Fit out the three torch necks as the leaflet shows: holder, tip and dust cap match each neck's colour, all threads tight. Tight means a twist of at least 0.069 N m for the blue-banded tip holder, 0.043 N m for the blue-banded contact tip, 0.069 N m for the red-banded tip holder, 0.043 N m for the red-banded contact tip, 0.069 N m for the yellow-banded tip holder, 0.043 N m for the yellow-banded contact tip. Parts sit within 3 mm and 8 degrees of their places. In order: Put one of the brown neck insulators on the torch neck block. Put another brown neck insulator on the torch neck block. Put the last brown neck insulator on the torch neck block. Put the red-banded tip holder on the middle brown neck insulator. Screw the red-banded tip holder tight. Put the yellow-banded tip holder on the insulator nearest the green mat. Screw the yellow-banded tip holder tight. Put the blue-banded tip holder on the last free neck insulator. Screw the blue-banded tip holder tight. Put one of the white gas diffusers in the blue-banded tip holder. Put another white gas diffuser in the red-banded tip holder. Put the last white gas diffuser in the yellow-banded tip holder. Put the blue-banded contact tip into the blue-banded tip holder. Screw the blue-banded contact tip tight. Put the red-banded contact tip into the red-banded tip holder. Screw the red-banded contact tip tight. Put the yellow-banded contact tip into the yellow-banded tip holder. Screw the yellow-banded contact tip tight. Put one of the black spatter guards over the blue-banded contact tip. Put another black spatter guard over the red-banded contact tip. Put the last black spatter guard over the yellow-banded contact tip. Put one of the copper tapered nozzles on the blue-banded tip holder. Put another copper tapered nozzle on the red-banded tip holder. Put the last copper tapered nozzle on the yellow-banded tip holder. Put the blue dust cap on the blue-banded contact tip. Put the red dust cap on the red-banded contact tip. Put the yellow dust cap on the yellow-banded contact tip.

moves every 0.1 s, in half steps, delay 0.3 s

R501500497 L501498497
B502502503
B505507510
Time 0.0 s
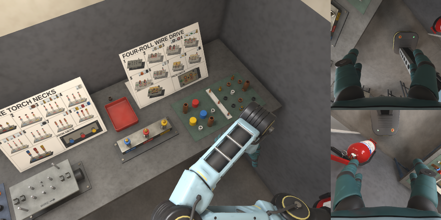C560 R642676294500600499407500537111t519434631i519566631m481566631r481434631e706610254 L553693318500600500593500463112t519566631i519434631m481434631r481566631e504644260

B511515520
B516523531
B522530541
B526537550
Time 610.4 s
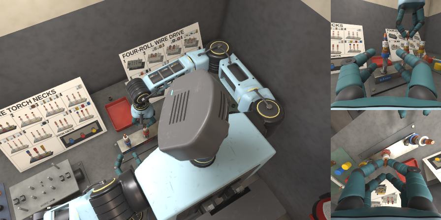C560 R476730366500600500400500498005t518489630i519510631m481506630r481494630e545669397 L458746334490478597599500511042t519529631i519470632m481471631r481529631e412704266

hold
hold
R504500498
hold
hold
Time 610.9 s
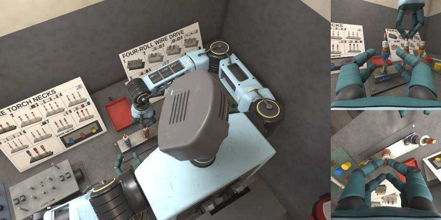C560 R476730366500600500400500498005t518489630i519510631m481506630r481494630e545669397 L458746334490478597599500511042t519529631i519470632m481471631r481529631e412704266

R504500500
hold
hold
hold
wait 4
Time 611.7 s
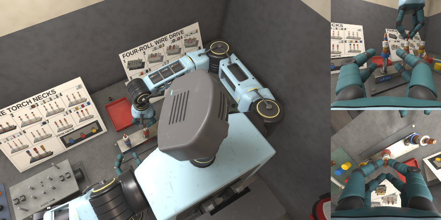C560 R476730366500600500400500498005t518489630i519511631m481506630r481494630e546669397 L458746334490478597599500511042t519529631i519470632m481471631r481529631e412705266

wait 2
Rt500504499i500491496m500493497r500507497
R502500499t500505498i500489495m500492496r500508496
Rt500506498i500488495m500490496r500510496
Rt500507497i500487494m500489495r500511495
R504500498t500504498i500491496m500494497r500506497
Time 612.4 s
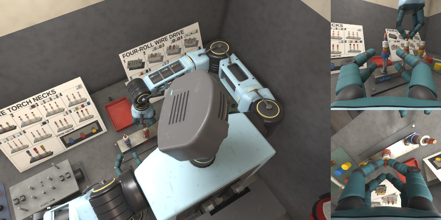C560 R476730366500600500400500498004t518489630i519510631m481506630r481494630e546669397 L458746334490478597599500511042t519529631i519470632m481471631r481529631e412705266

Rt500503499i500494497m500496498r500504498
hold
hold
hold
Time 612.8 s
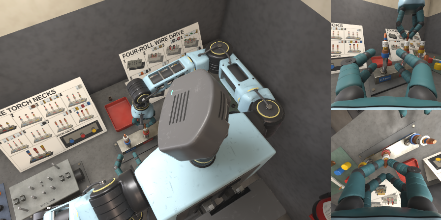C560 R476730366500600500400500498005t518489630i519510631m481506630r481494630e545669397 L458746334490478597599500511042t519529631i519470632m481471631r481529631e412705266

R504500500
hold
hold
hold
R502500499
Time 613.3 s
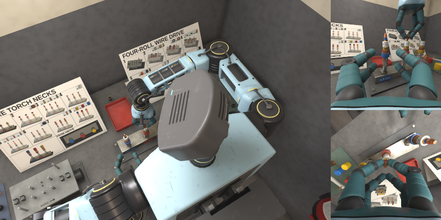C560 R476730366500600500400500498005t518489630i519511630m481506630r481494630e545669397 L458746334490478597599500511042t519529631i519470632m481471631r481529631e412705266

hold
R502502499
R502498499i500492497m500495498r500505498
Rt500502499
